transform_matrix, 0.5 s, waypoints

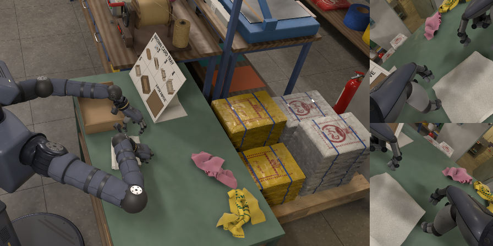R 431 -359 906, 2 11 -99, 83 -56 -5, 52, tips 15 13 124, 23 80 125, 7 80 125, -10 41 66, -21 39 60. L 558 -234 904, -15 -2 -99, -48 87 6, 52, tips 15 -13 124, 24 -80 125, 6 -80 125, -10 -40 66, -22 -39 60. Base. Camera -463 -956 2270, 64 29 -72, 51 -85 11
right matrix: 0.562 0.827 0.016 0.431 0.821 -0.560 0.110 -0.359 0.100 -0.049 -0.994 0.906; gripper: 0.052; thumb: 0.015 0.013 0.124; index: 0.023 0.080 0.125; middle: 0.007 0.080 0.125; ring: -0.010 0.041 0.066; little: -0.021 0.039 0.060
left matrix: -0.862 -0.484 -0.148 0.558 -0.487 0.873 -0.019 -0.234 0.138 0.055 -0.989 0.904; gripper: 0.052; thumb: 0.015 -0.013 0.124; index: 0.024 -0.080 0.125; middle: 0.006 -0.080 0.125; ring: -0.010 -0.040 0.066; little: -0.022 -0.039 0.060
base: 0.000 0.000 0.000

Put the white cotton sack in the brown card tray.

right matrix: 0.581 0.814 0.016 0.434 0.808 -0.579 0.109 -0.350 0.098 -0.050 -0.994 0.903; index: 0.023 0.080 0.126
left matrix: -0.867 -0.476 -0.143 0.563 -0.479 0.878 -0.018 -0.237 0.134 0.053 -0.990 0.903
